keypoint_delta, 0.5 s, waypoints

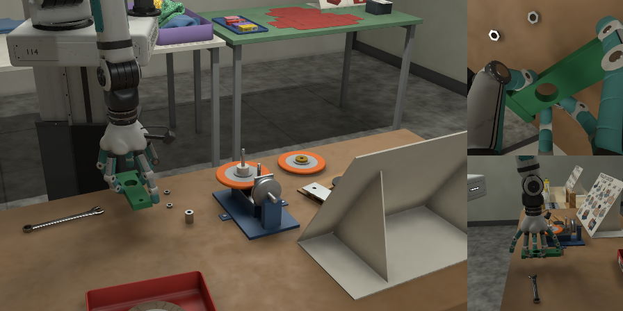R -227 600 1065, 0 100 0, -90 0 -44, 40, tips 0 -28 145, 90 -30 144, 15 24 145, -15 23 145, -90 -29 145. Camera 664, 0 45 89, 100 -1 0

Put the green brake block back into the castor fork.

R506410501488500493514500507t500524487i499501500m495478490r507481490l501500500
